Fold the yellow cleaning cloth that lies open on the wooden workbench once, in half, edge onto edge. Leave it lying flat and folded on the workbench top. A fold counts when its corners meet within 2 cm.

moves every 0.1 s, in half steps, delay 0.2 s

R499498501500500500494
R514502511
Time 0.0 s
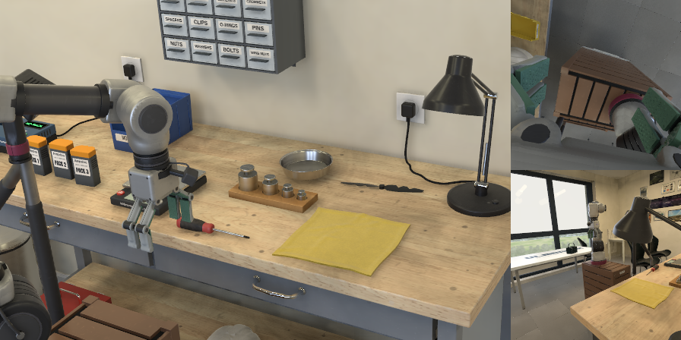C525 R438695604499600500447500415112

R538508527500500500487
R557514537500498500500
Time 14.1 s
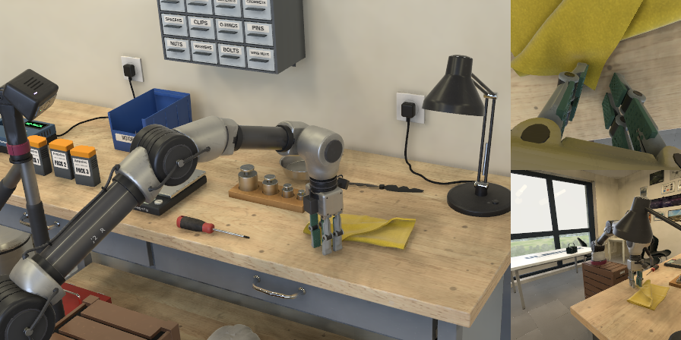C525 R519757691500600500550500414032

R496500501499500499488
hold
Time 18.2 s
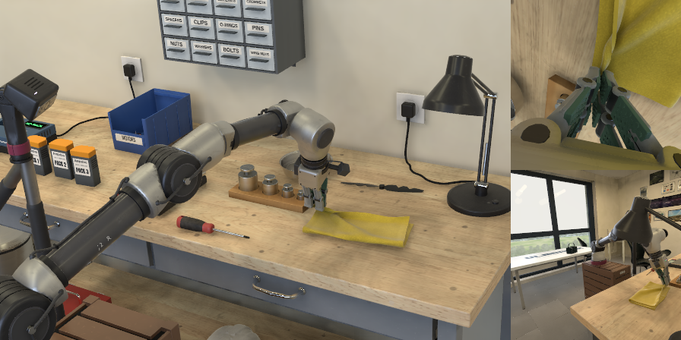C525 R516752732499594535453531417003

hold
hold
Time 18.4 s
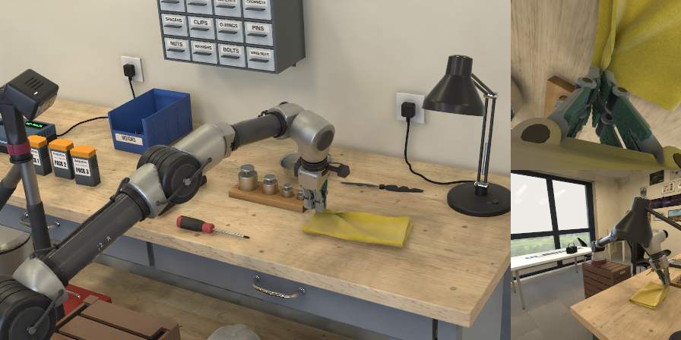C525 R516752732499593536453531417003

hold
hold
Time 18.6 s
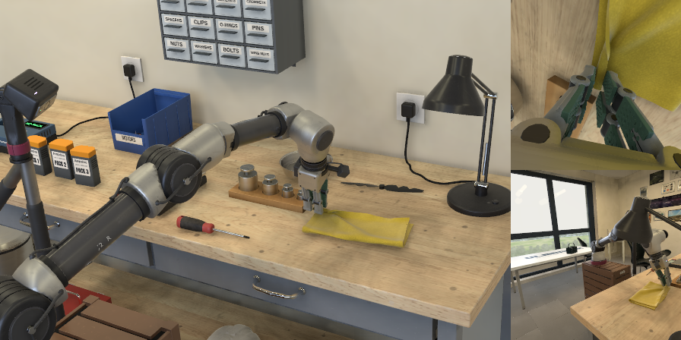C525 R516752732499593536453531417022

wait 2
R497470492500500500509
R497442483499500501525
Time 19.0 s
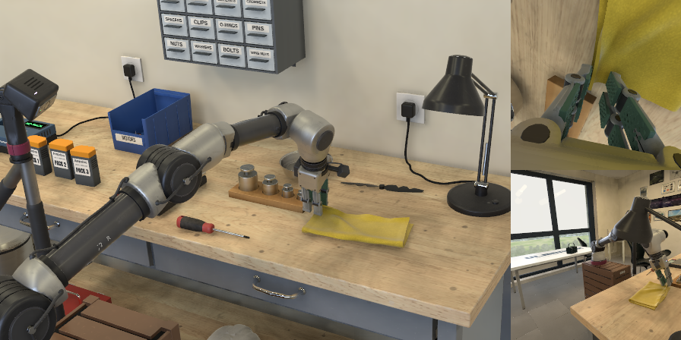C525 R516752732499593536453531417022

R497428475492500500500
R494436469484498499540
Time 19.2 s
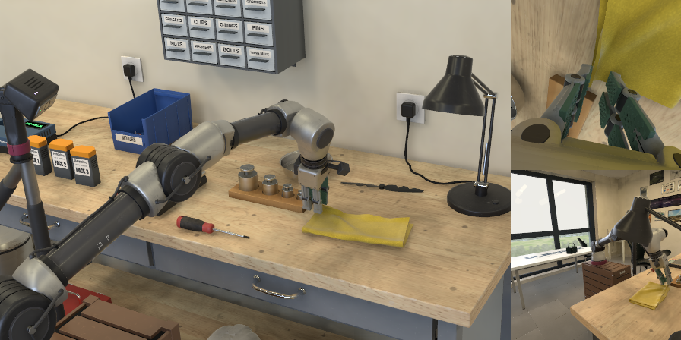C525 R516746731499593535453531417022

R490438459482498499540
R489438449480498500540
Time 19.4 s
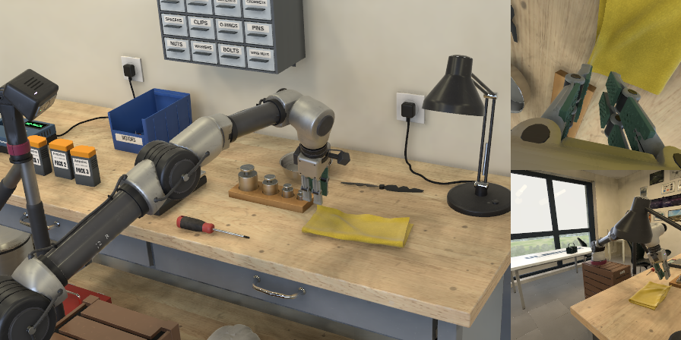C525 R515738727500596529454526415043

R486440441479496499524
R485448434477496500534
